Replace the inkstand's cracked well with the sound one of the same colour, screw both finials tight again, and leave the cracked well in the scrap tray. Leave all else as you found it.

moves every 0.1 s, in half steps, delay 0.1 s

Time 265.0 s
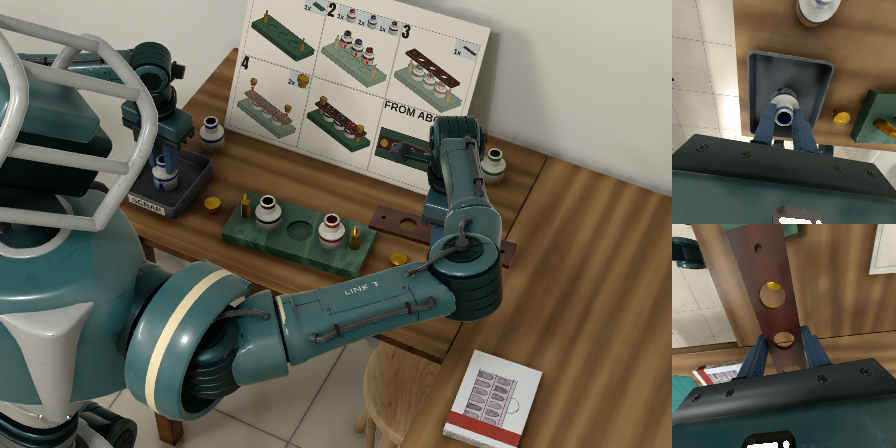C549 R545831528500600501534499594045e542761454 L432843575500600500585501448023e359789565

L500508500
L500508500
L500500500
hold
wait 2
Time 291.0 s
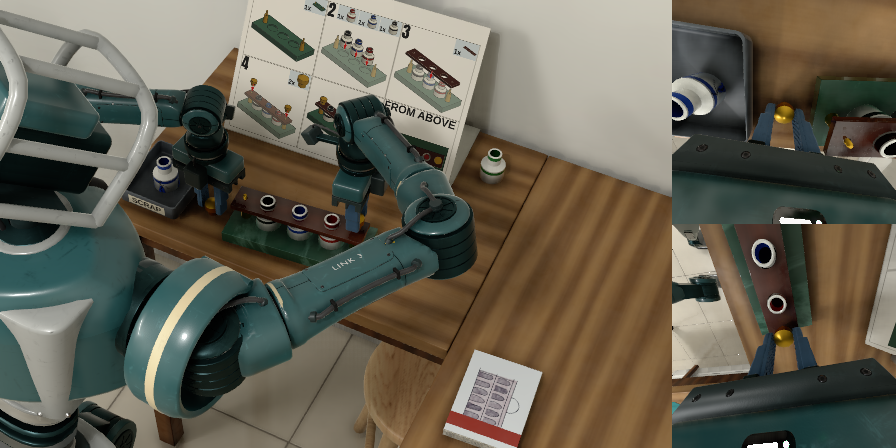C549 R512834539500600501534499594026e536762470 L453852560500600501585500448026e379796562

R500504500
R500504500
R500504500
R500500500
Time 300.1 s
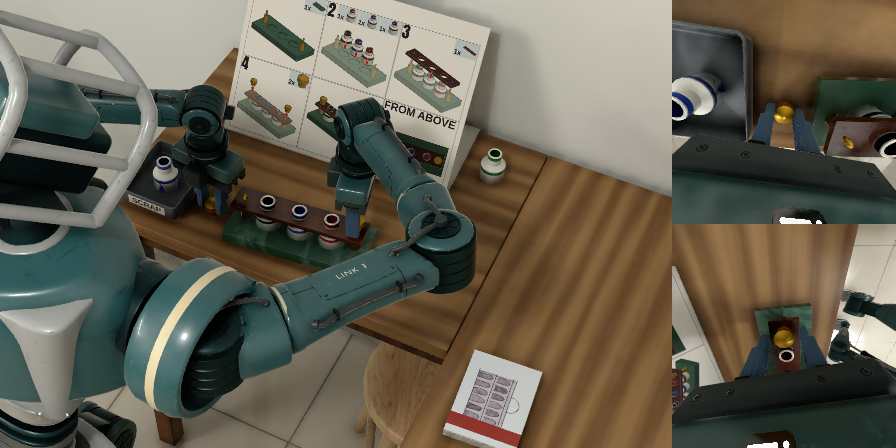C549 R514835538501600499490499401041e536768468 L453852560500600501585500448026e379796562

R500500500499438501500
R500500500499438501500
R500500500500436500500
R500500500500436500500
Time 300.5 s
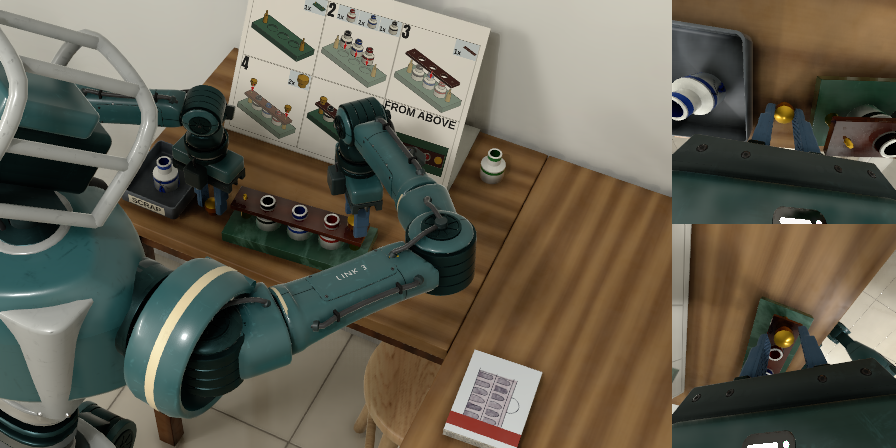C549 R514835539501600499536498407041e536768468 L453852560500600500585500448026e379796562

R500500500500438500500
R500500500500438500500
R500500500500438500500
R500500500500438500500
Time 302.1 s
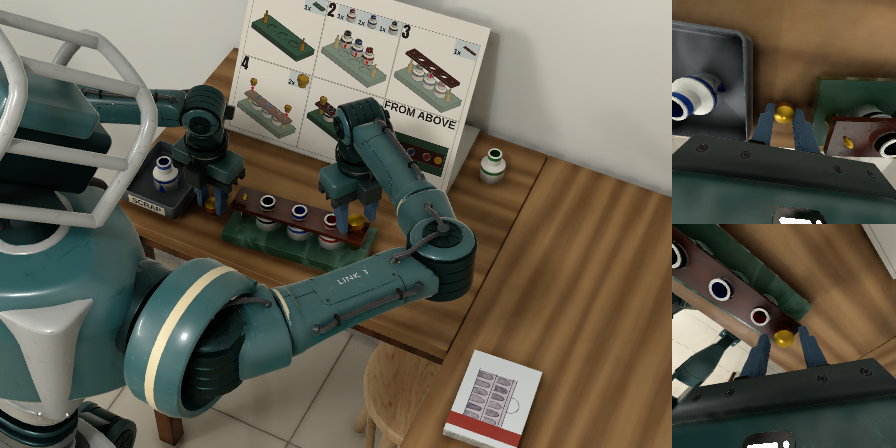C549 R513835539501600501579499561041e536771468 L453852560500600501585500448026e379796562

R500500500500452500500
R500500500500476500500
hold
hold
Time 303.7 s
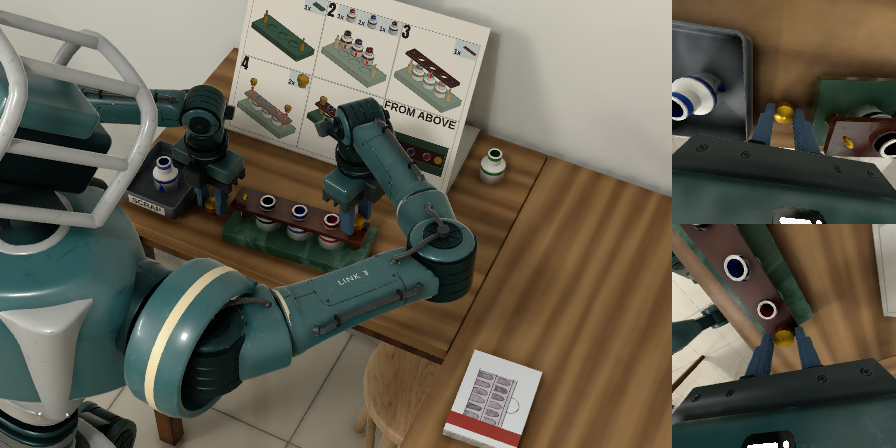C549 R513835539501600501564499577028e536771468 L453852560500600501585500448026e379796562

R500500500500500500497
hold
R500500500500500500497
hold
R500500500500500500497
R500500500500500500497
R500500500500500500497
hold
hold
R500500500500500500497
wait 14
R500500500500518500500
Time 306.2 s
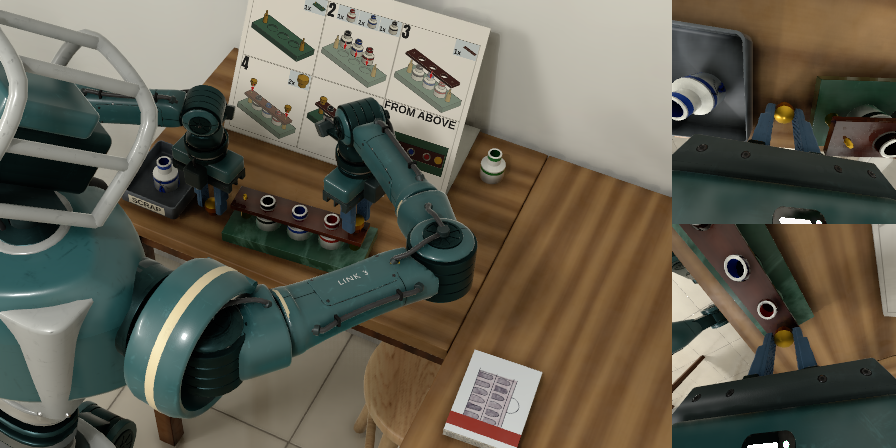C549 R513835539501600501564499577026e536771468 L453852560500600501585500448026e379796562

R500500500500550500500
R500500500500572500500
R500500500500580500500
R500500500500580500500
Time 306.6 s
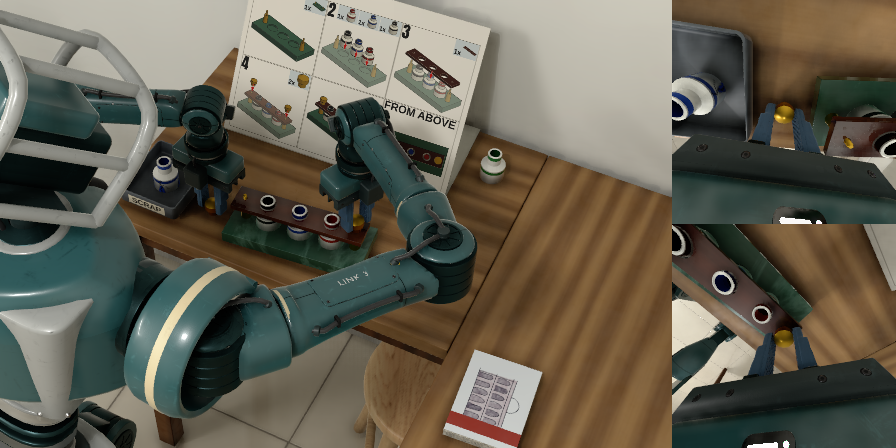C549 R513835539501600501588499547026e536772468 L453852560500600501585500448026e379796562

R500500500500580500500
R500500500500582500500
R500500500500580500500
R500500500500580500500
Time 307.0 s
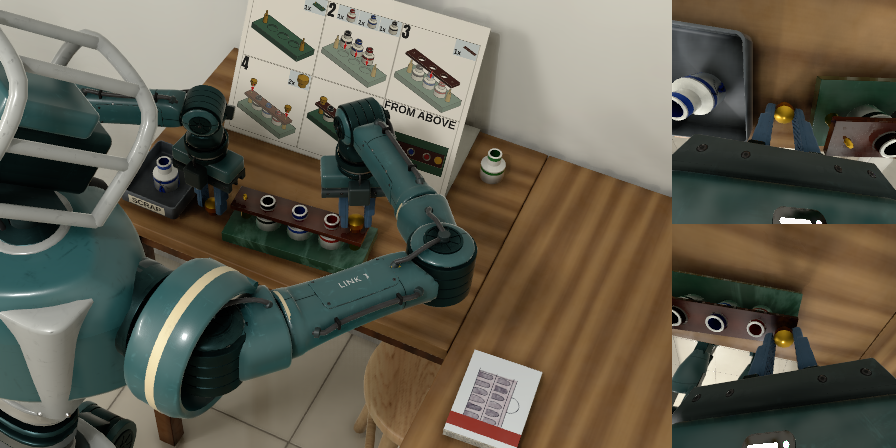C549 R513835539501600500599499489026e536774468 L453852560500600501585500448026e379796562

R500500500500580500500
R500500500500580500500
R500500500500580500500
R500500500500582500500
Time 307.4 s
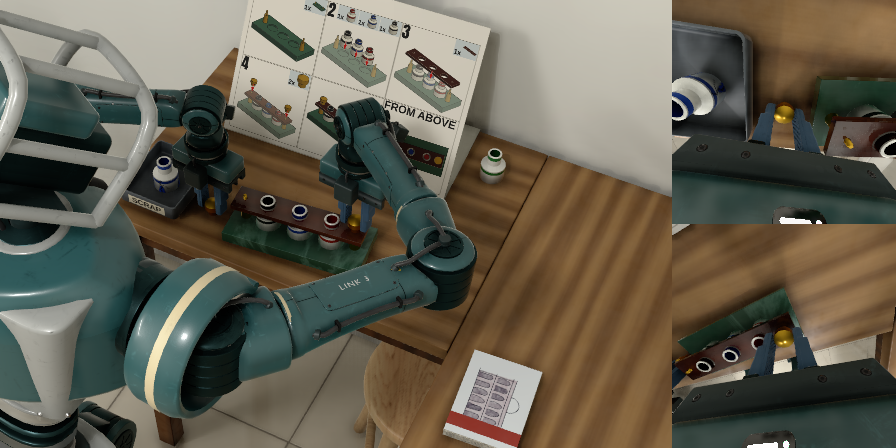C549 R514835539501600499576499436026e536775467 L453852560500600501585500448026e379796562

R500500500500582500500
R500500500500580500500
R500500500500580500500
R500500500500582500500
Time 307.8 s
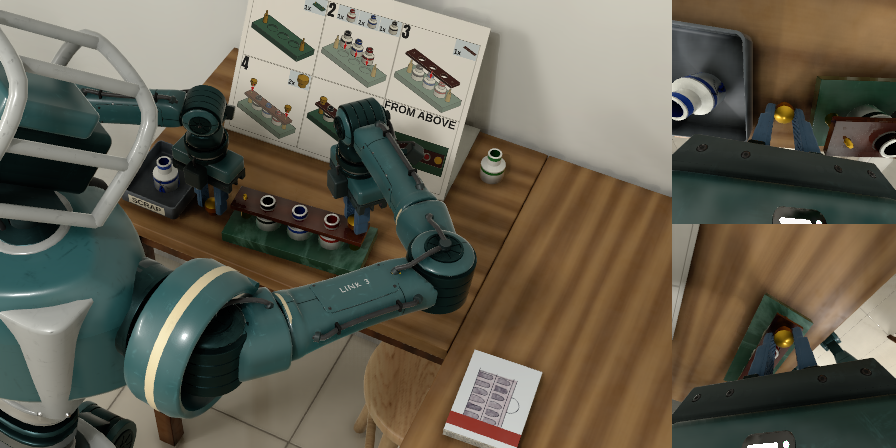C549 R514835538501600499527499404026e536777467 L453852560500600501585500448026e379796562

R500500500500580500500
R500500500500580500500
R500500500500580500500
R500500500500580500500
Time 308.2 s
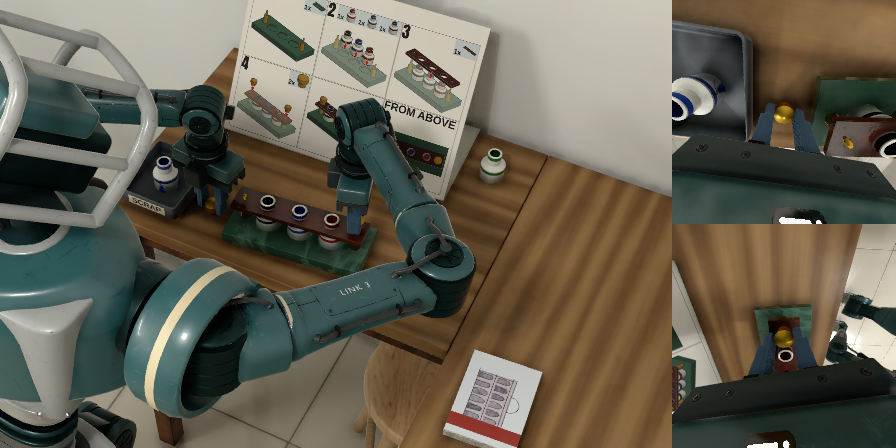C549 R513835538500600498468499405026e536779467 L453852560500600500585500448026e379796562

R500500500500564500500
R500500500500532500500
hold
hold
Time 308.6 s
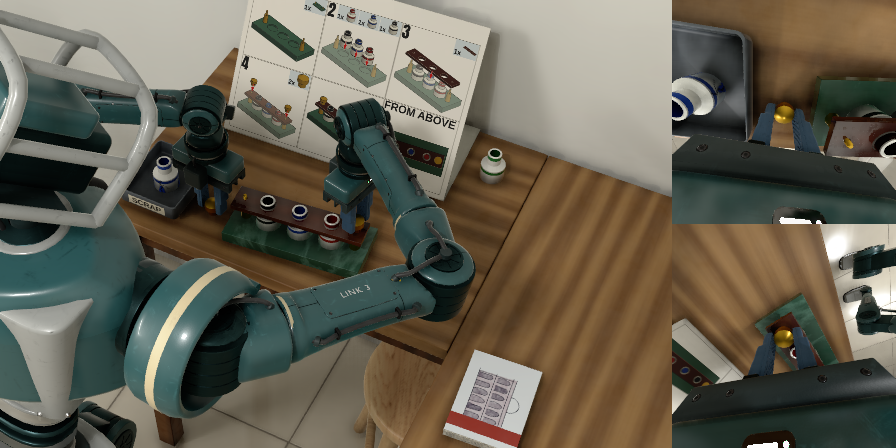C549 R513835538499600499436499423026e536780467 L453852560500600501585500448026e379796562

R500500500500500500514
hold
hold
hold
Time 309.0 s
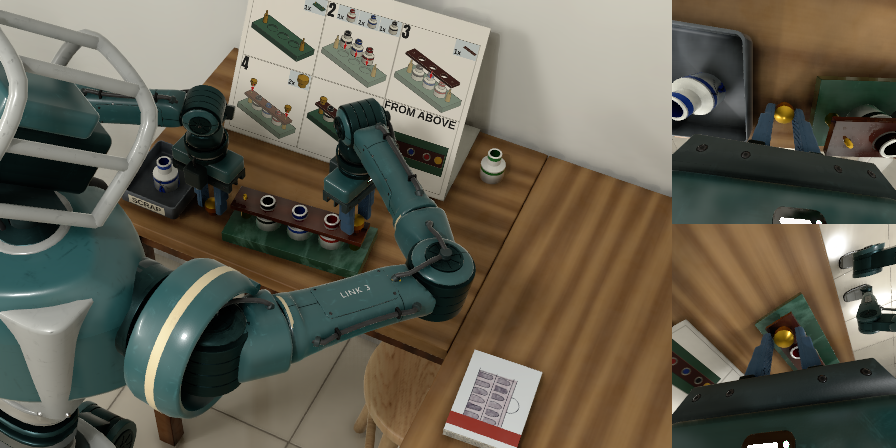C549 R513835538499600499436499423040e536780467 L453852560500600501585500448026e379796562

hold
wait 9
R500500500500486500500
R500500500500462500500
R500500500500444500500
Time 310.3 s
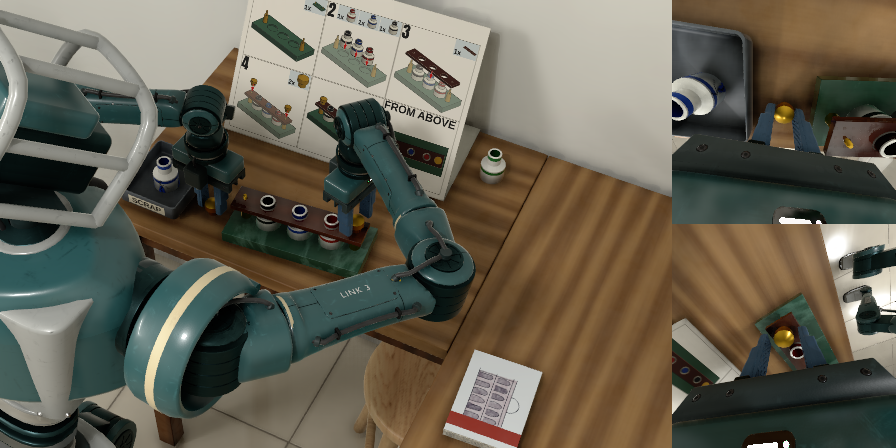C549 R513835538499600499442499419040e536780467 L453852560500600501585500448026e379796562

R500500500500438500500
R500500500500436500500
R500500500500438500500
R500500500500438500500
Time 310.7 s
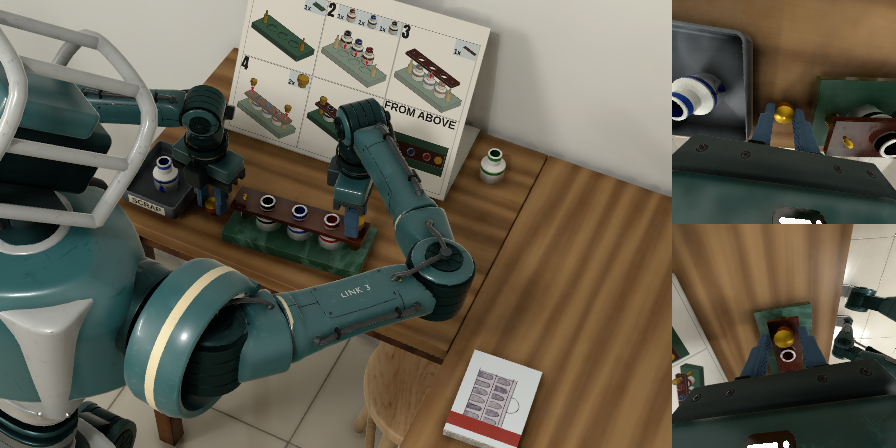C549 R514835538500600499489499401040e536779467 L453852560500600501585500448026e379796562

R500500500500438500500
R500500500499438501500
R500500500499438501500
R500500500500438500500
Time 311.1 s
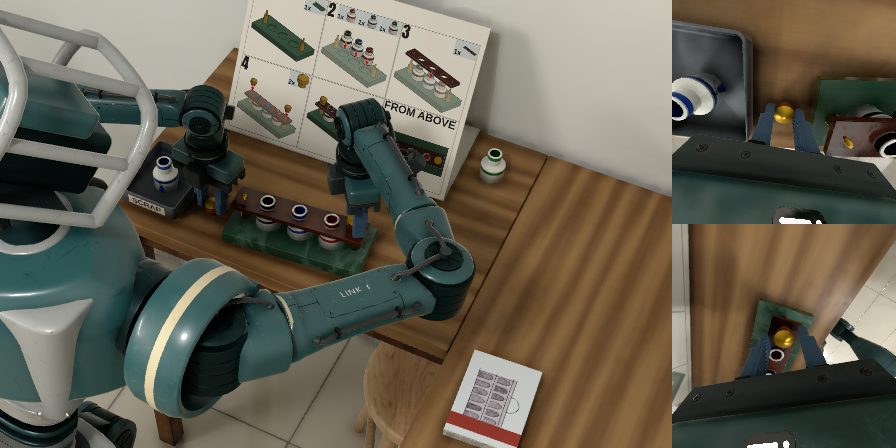C549 R514835538500600498530498404040e536779467 L453852560500600501585500448026e379796562

R500500500500436500500
R500500500500436500500
R500500500500438500500
R499500499500438500500
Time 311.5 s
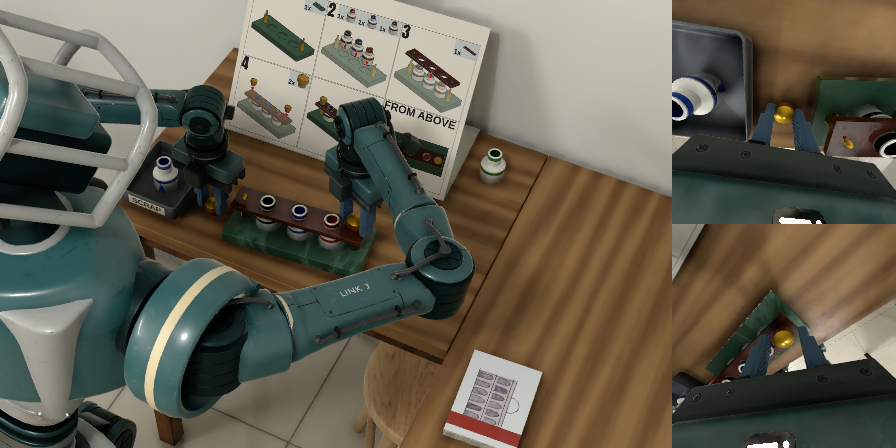C549 R514836539501600499570498428040e536779467 L453852560500600501585500448026e379796562

R500498500500438500500
R500500500500438500500
R500500500500438500500
R500500500500438500500
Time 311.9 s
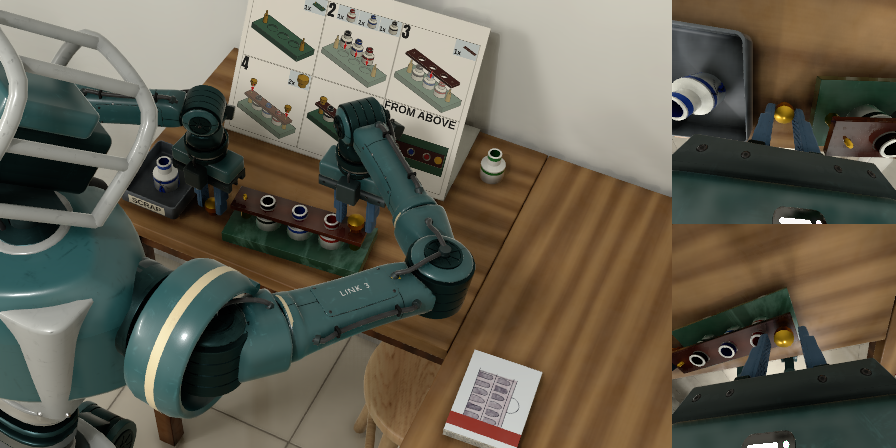C549 R514835539502600499594498467040e536779467 L453852560500600501585500448026e379796562

R500500500500438500500
R500500500500438500500
R501500501500438500500
R501500501500438500500
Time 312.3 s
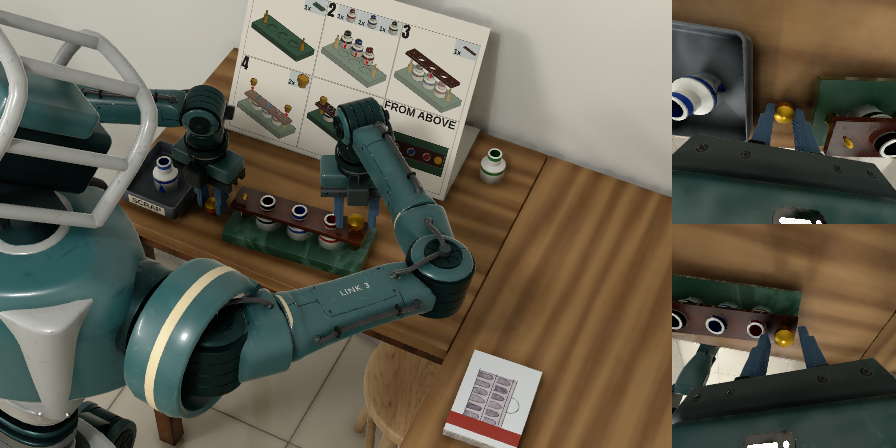C549 R513835539502600500599498513040e536778467 L453852560500600501585500448026e379796562

R500500500500436500500
R500500500500436500500
R501500499500438500500
R501500499500438500500
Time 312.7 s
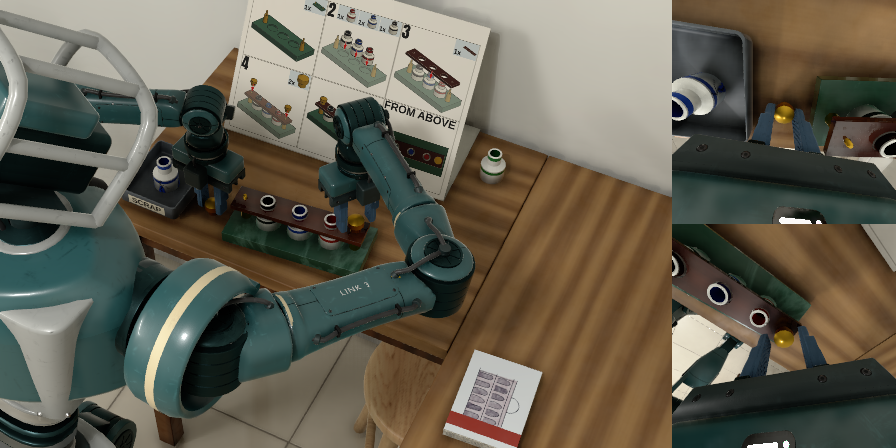C549 R513835540501600501583498556040e536778467 L453852560500600501585500448026e379796562

R500500500500452500500
R500500500499476499500
hold
R500500500500500500500
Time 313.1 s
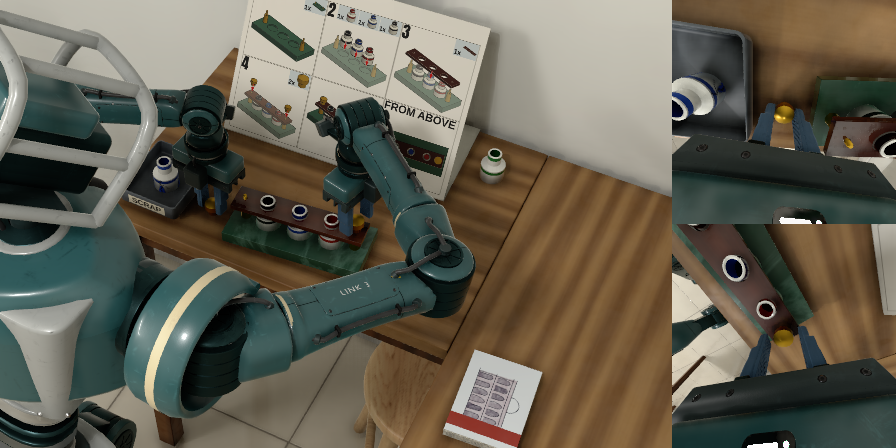C549 R513835539501600501564498577040e536778468 L453852560500600501585500448026e379796562

hold
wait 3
R499502501500500500497
hold
R500500500500500500497
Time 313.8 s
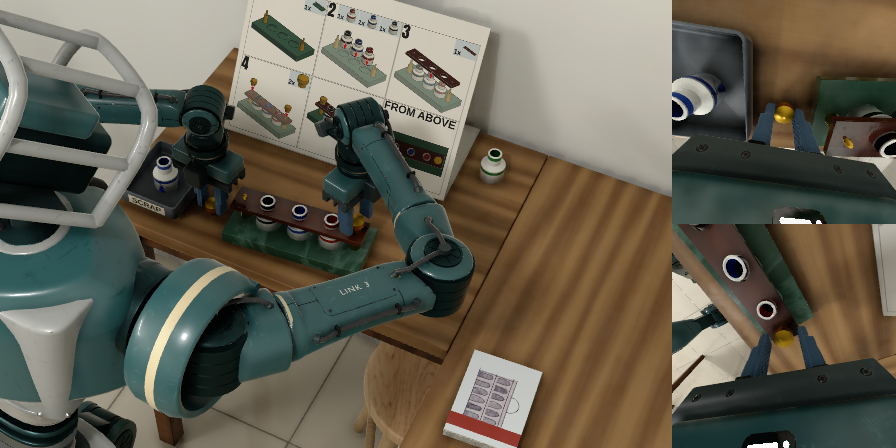C549 R513835540501600501564498577037e536778468 L453852560500600501585500448026e379796562

R501500499500500500497
R500500500500500500497
R500500500500500500497
R500500500500500500497
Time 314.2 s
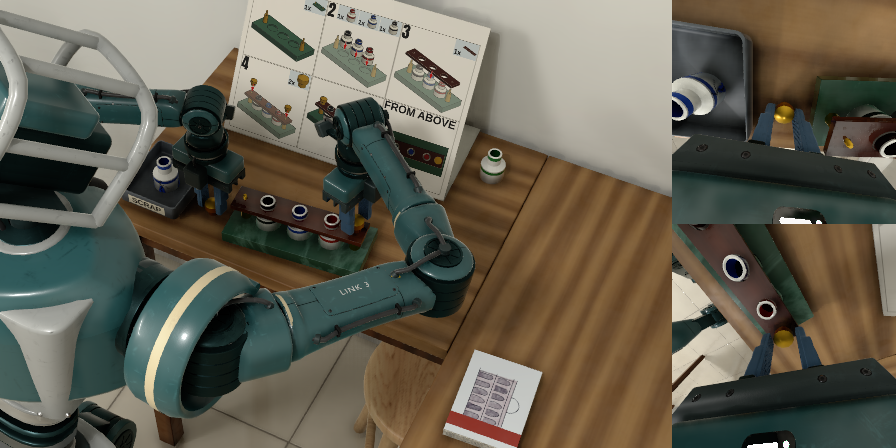C549 R513835540501600501564498577031e536778468 L453852560500600501585500448026e379796562

R500500500500500500497
R500500500500500500497
R500500500500500500497
R500500500500500500497
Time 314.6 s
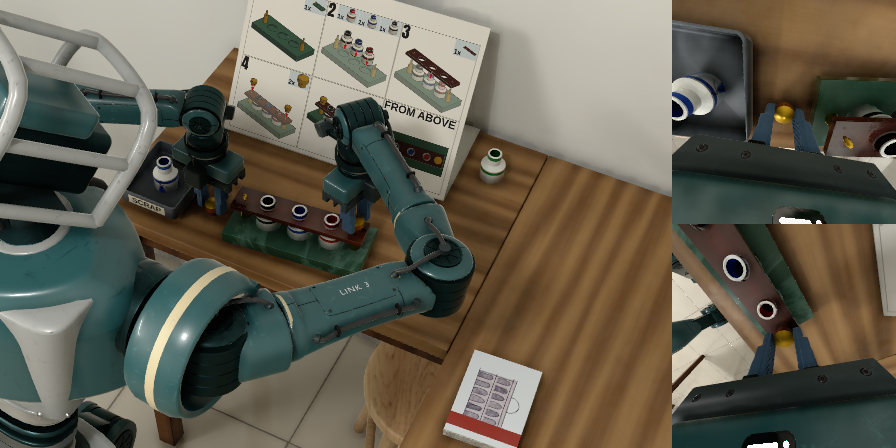C549 R513835539501600501564499577026e536778468 L453852560500600501585500448026e379796562

hold
R500500500500500500497
R500500500500500500497
R500500500500500500497
hold
R500500500500500500497
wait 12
R500500500500518500500
R500500500500550500500
R500500500500572500500
R500500500500580500500
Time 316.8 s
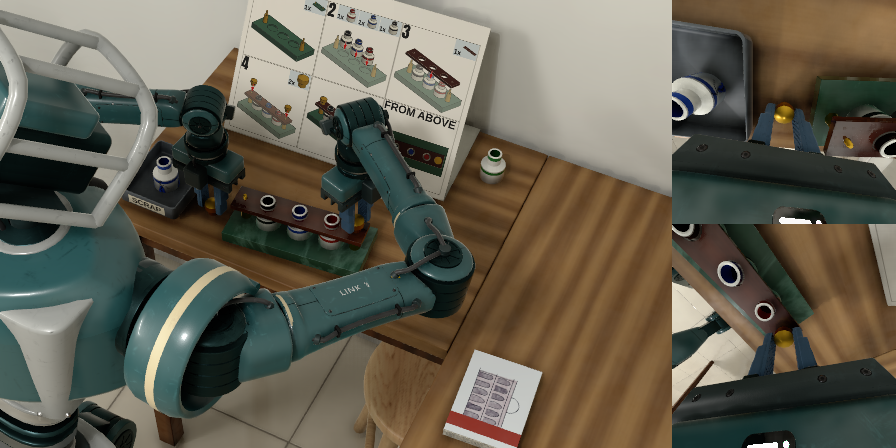C549 R513835539501600501580499560026e536779468 L453852560500600500585500448026e379796562

R500500500500582500500
R500500500500582500500
R500500500500580500500
R500500500500580500500
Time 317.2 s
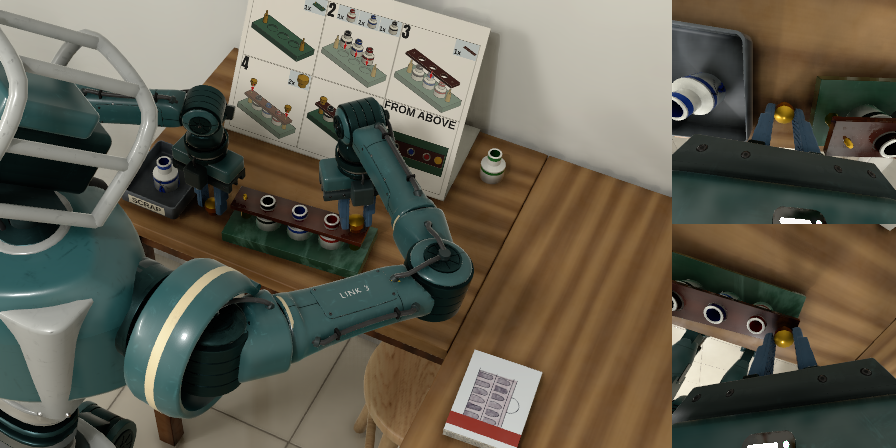C549 R513835539502600500600498504026e535781467 L453852560500600501585500448026e379796562

R500500500500580500500
R500500500500580500500
R500500500500582500500
R500500500500582500500
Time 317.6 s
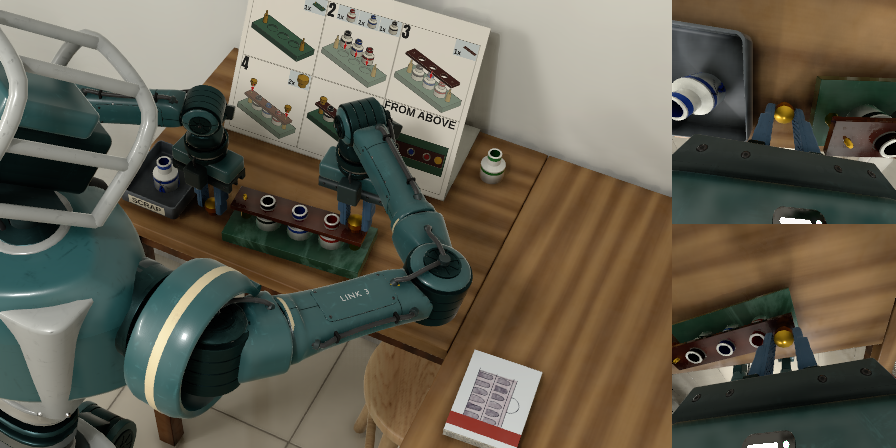C549 R514836539501600499585498447026e535783467 L453852560500600501585500448026e379796562

R500500500501580499500
R500500500501580499500
R500500500500580500500
R500500500500580500500
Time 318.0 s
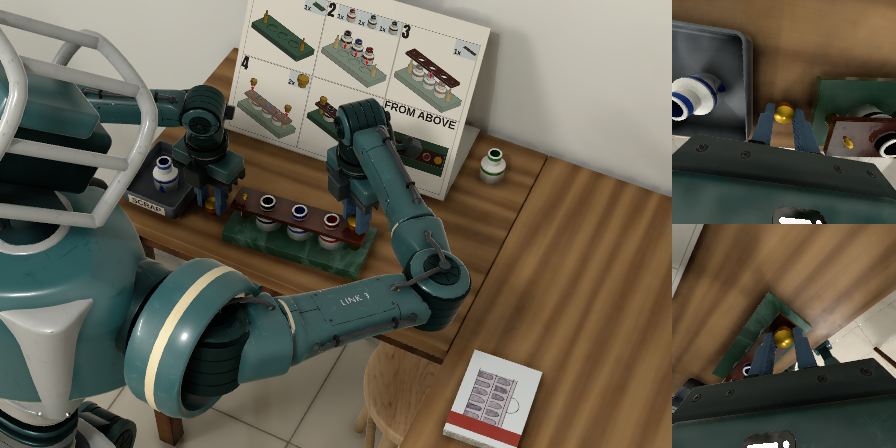C549 R514836538501600499540499408026e535786467 L453852560500600500585500448026e379796562

R500500500500582500500
R500500500500582500500
R500500500500580500500
R500500500500580500500
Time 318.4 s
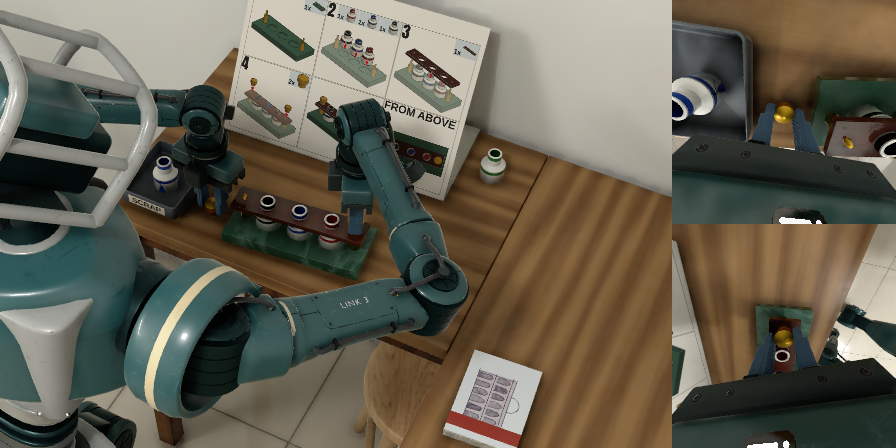C549 R514836538500600498481499402026e534788467 L453852560500600500585500448026e379796562

R500500500500580500500
R500500500500562500500
R500500500500532500500
hold
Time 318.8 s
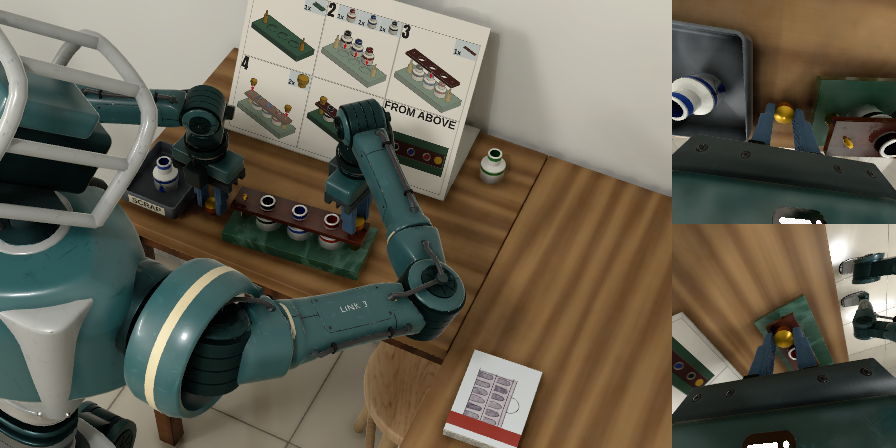C549 R513836538499600499436499423026e533790467 L453852560500600501585500448026e379796562

hold
R500500500500500500514
hold
hold
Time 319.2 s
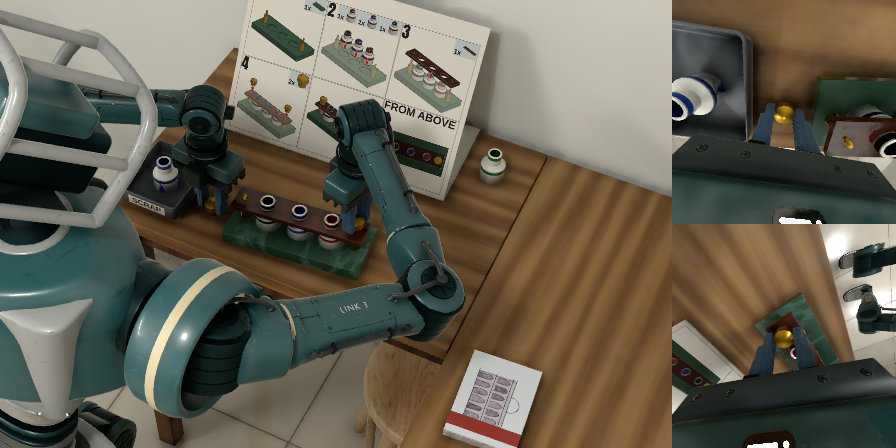C549 R513836538499600499435499424030e533790467 L453852560500600501585500448026e379796562

hold
hold
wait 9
R500500500500486500500
R500500500500462500500
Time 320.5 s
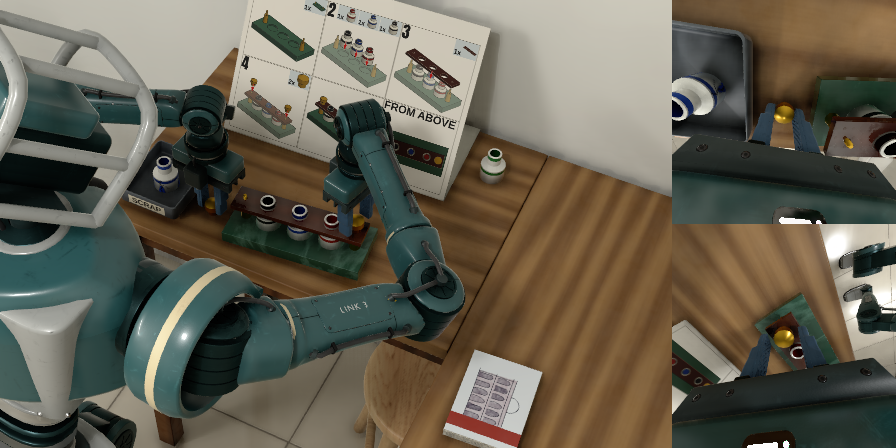C549 R513836538499600499436499423040e533790467 L453852560500600501585500448026e379796562

R500500500500444500500
R500500500500438500500
R500500500500438500500
R500500500500436500500
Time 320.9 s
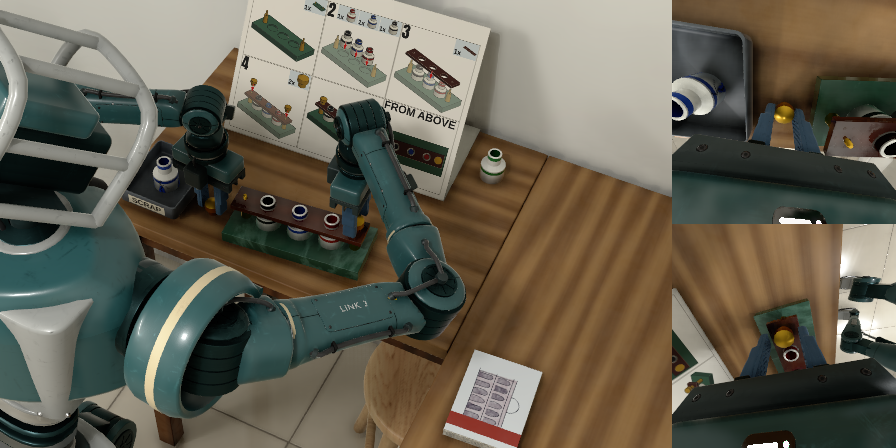C549 R514836538500600498472499404040e533789467 L453852560500600501585500448026e379796562

R500500500500436500500
R500500500499438501500
R500500500499438501500
R500500500500438500500
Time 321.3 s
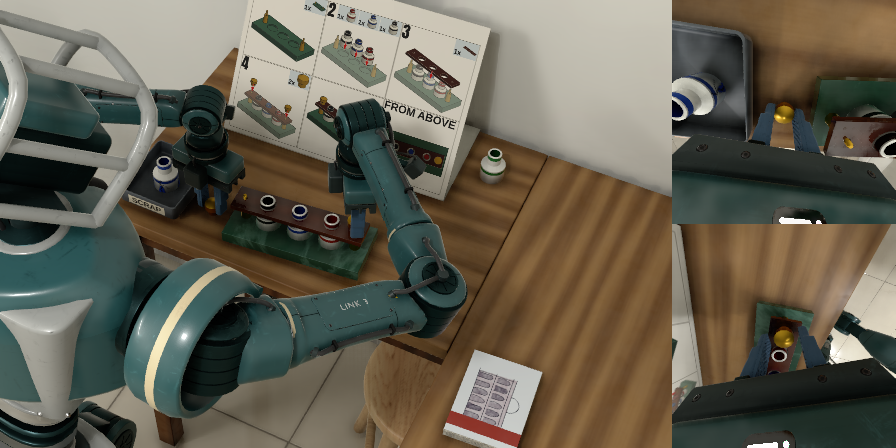C549 R514836538500600498518498402040e534788467 L453852560500600501585500448026e379796562

R500500500500438500500
R500500500500438500500
R499500499500438500500
R499500499500438500500
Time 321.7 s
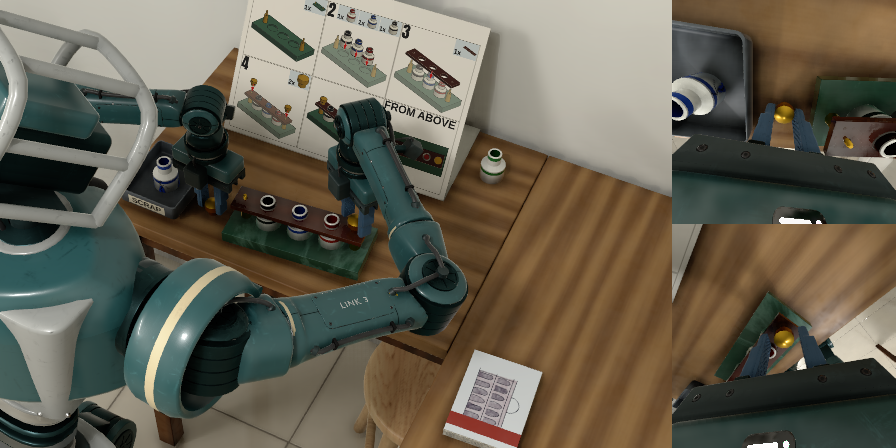C549 R514836539501600499565498424040e534787467 L453852560500600500585500448026e379796562

R500500500500438500500
R500500500500438500500
R500500500500438500500
R500500500500438500500
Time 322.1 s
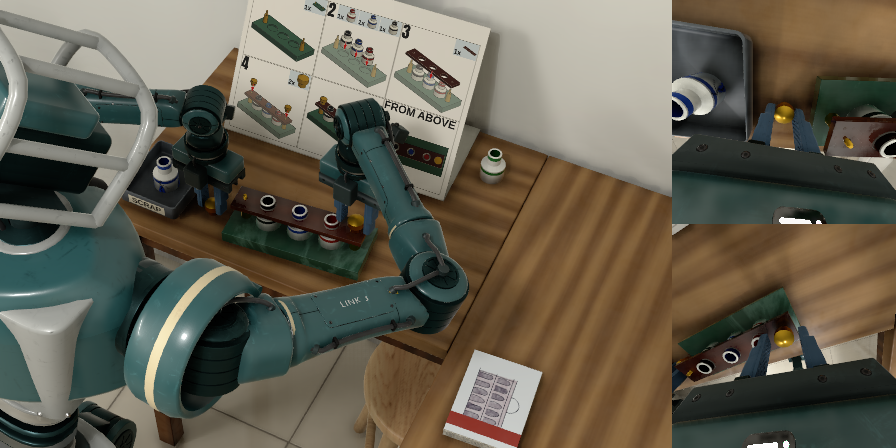C549 R513836539502600499590498456040e534786467 L453852560500600501585500448026e379796562

R503500500500438500500
R503500500500438500500
R500500500500436500500
R500500500500438500500
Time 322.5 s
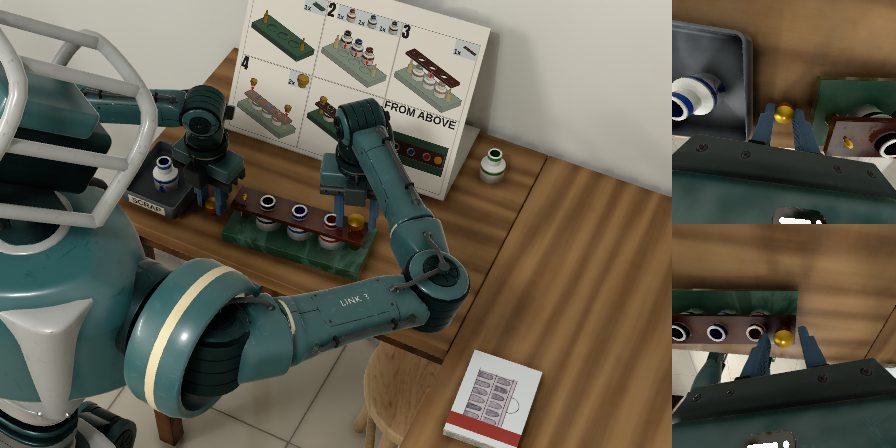C549 R513836539502600500600498501040e535785467 L453852560500600501585500448026e379796562

R500500500500438500500
R500500500500438500500
R500500500500438500500
R501500501500438500500
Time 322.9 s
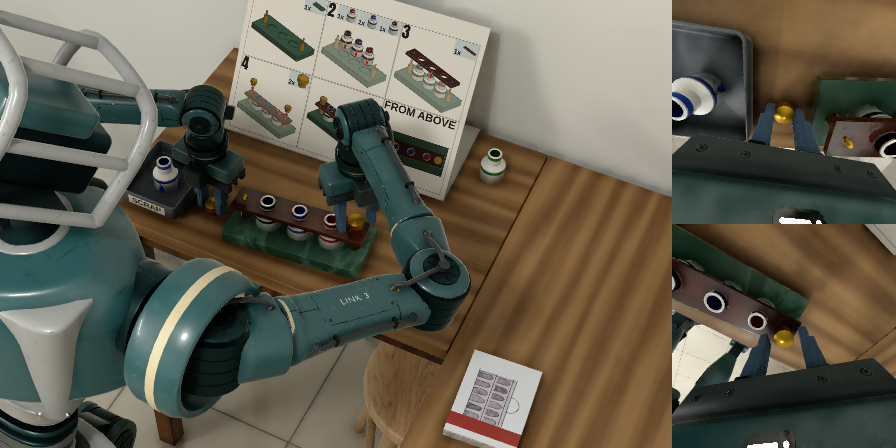C549 R513836539501600501589498546040e535784467 L453852560500600501585500448026e379796562

R501500501500438500500
R500500500500452500500
R500500500499476499500
R500500500
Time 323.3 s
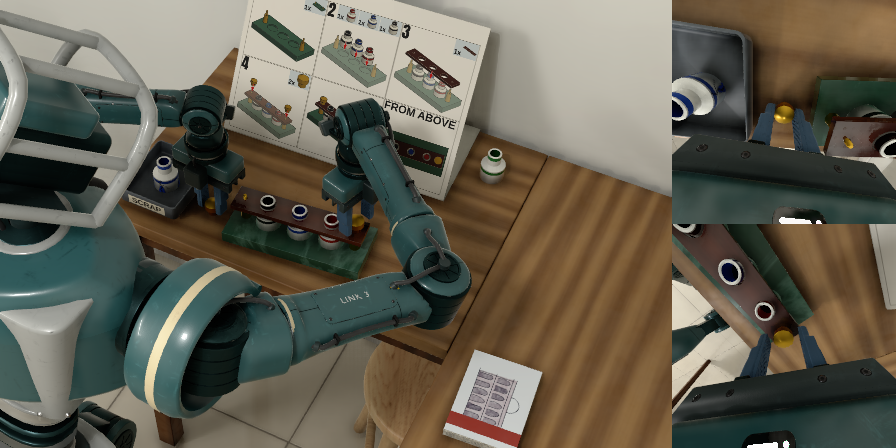C549 R513836539501600501565498576040e535784467 L453852560500600501585500448026e379796562

R500500500500500500500
R499500499
hold
hold
